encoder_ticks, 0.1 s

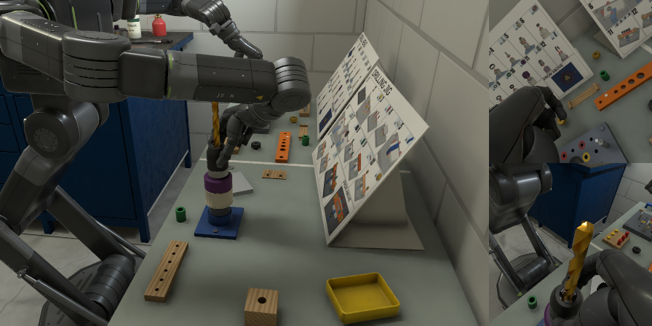R joints 86 37 -95 59 129 -105 -79, 437 -249 969, -43 -18 -88, -39 92 0, 39, tips 15 19 125, 24 72 126, 6 73 126, -10 40 66, -22 39 60. L joints 76 71 -81 126 51 -68 62, 432 273 971, 0 -1 -100, -100 0 0, 33, tips 15 -14 108, 16 -80 109, 6 -44 74, -10 -41 66, -22 -40 60. Torso joints 327. Base. Camera 595 -978 1334, -13 88 -46, 99 14 -1
3027,2465,965,2720,3520,851,1153,39,15,19,125,24,72,126,6,73,126,-10,40,66,-22,39,60,2910,2854,1124,3486,2625,1270,2754,33,15,-14,108,16,-80,109,6,-44,74,-10,-41,66,-22,-40,60,327,0,0,2048

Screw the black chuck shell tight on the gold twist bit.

3021,2492,975,2739,3535,890,1205,23,16,31,122,23,67,125,6,67,124,-10,40,63,-21,39,58,2910,2854,1124,3486,2625,1270,2754,33,15,-14,108,16,-80,109,6,-44,75,-10,-41,65,-21,-40,60,327,0,0,2048
